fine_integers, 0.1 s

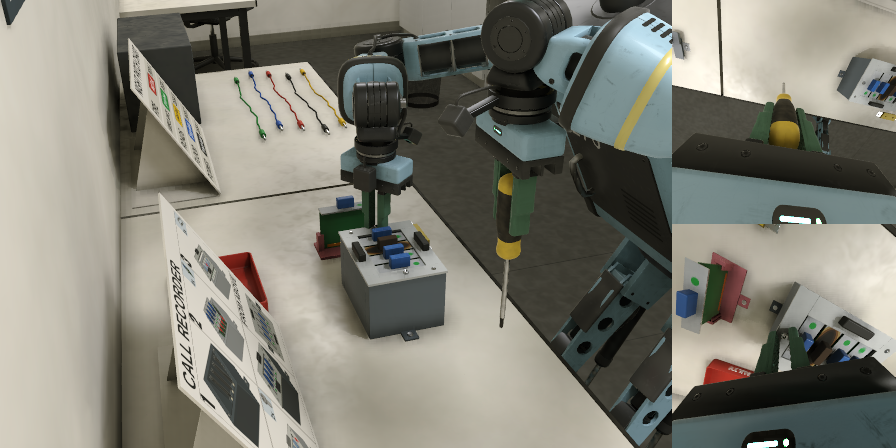R 478 -66 117, 1 -1 -100, -65 76 -1, 15. L 435 313 312, -1 0 -100, 1 -100 0, 29. Base. Camera 794 965 702, -20 -85 -48, -97 25 -4
47827,-6594,11740,-10849,29433,-149,1491,43549,31284,31224,31412,158,-83,2877,0,0,0

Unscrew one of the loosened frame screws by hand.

47839,-6600,11739,-10854,29429,-149,1191,43543,31281,31252,31412,159,-82,0,6,-3,0
